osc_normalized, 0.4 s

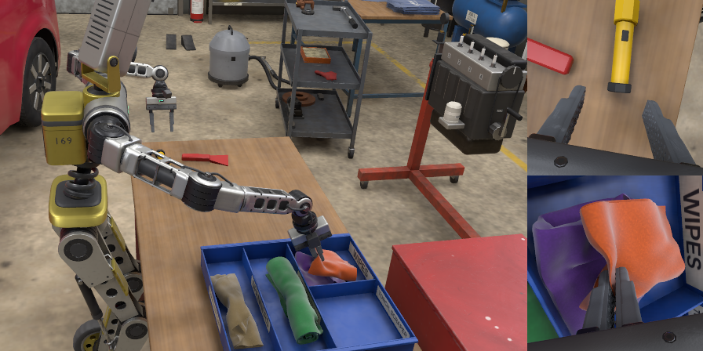R 628 -365 67, 40 0 -92, 92 0 40, 4. L 249 430 117, 1 -37 -93, -100 0 -1, 60. Base. Camera 67 -1705 1130, 24 84 -49, 97 -23 7

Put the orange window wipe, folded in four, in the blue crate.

[-0.040, 0.049, -0.092, 0.005, 0.081, -0.001, 0.95, 0.000, 0.000, 0.000, 0.000, 0.000, 0.000, -0.09, 0.000, 0.000, 0.000]
